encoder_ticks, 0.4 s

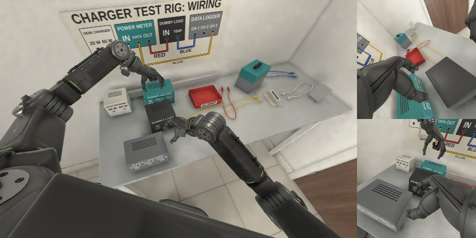R joints 27 12 -52 115 37 -72 41, 381 123 149, -30 44 -85, 83 56 0, 52, tips 13 7 104, 20 71 106, 5 72 105, -8 34 56, -18 33 50. L joints 58 50 -52 78 95 -72 -37, 573 256 193, -10 -7 -99, -55 84 0, 61, tips 13 -3 104, 20 -76 105, 5 -76 105, -8 -34 56, -18 -33 50. Torso joints 795. Base. Head 14 54. Camera 124 20 635, 56 14 -81, 25 -97 0
2357,2183,1459,3352,2464,1229,2516,52,13,7,104,20,71,106,5,72,105,-8,34,56,-18,33,50,2713,2616,1458,2940,3131,1234,1630,61,13,-3,104,20,-76,105,5,-76,105,-8,-34,56,-18,-33,50,795,0,0,2048,2212,2666

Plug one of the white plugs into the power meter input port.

2357,2183,1458,3349,2465,1231,2515,53,12,7,104,20,72,105,5,72,105,-9,34,56,-17,33,50,2714,2616,1455,2941,3132,1237,1630,62,13,-2,104,20,-77,105,5,-77,105,-8,-34,56,-18,-33,50,753,0,0,2048,2212,2666
